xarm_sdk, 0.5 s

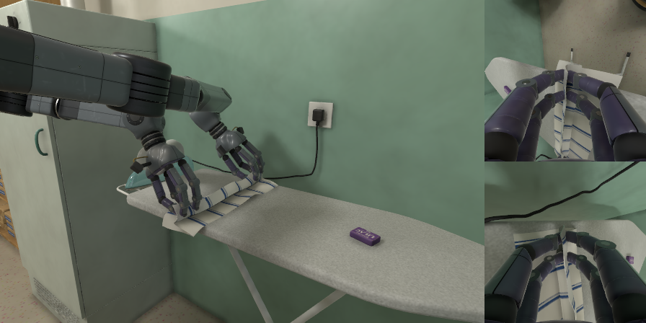R 872 -251 925, 34 -56 -75, -11 -82 56, 0, tips 20 -7 177, 22 7 175, -22 8 176, -22 -8 177. L 552 -248 917, 1 -57 -82, 0 82 -57, 0, tips 21 8 176, 22 -6 176, -22 -6 176, -22 10 177. Camera 67 -763 1240, 79 55 -27, 58 -82 1
right.set_servo_cartesian([872.4, -250.7, 924.7, 143.4, -19.9, 6.4])
right.set_gripper_position(0)
right.move_thumb(19.8, -7.4, 177.5)
right.move_index(22.1, 6.6, 175.2)
right.move_middle(-22.1, 7.8, 176.5)
right.move_ring(-22.1, -8.3, 176.7)
left.set_servo_cartesian([552.3, -248.1, 917.1, -145.3, 0.7, -179.6])
left.set_gripper_position(0)
left.move_thumb(20.6, 7.8, 175.8)
left.move_index(22.1, -5.7, 176.0)
left.move_middle(-22.1, -5.9, 175.9)
left.move_ring(-22.1, 9.8, 176.7)

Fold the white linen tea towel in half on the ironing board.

right.set_servo_cartesian([873.5, -246.7, 918.0, 143.7, -20.5, 6.8])
right.move_thumb(22.0, 25.9, 157.8)
right.move_index(22.1, -33.3, 149.4)
right.move_middle(-22.1, -35.3, 147.8)
right.move_ring(-22.1, 34.0, 148.7)
left.set_servo_cartesian([545.4, -246.9, 911.5, -145.1, 0.2, -180.1])
left.move_thumb(22.1, -21.6, 158.2)
left.move_index(22.1, 35.5, 147.4)
left.move_middle(-22.1, 35.4, 148.3)
left.move_ring(-22.1, -32.8, 148.3)
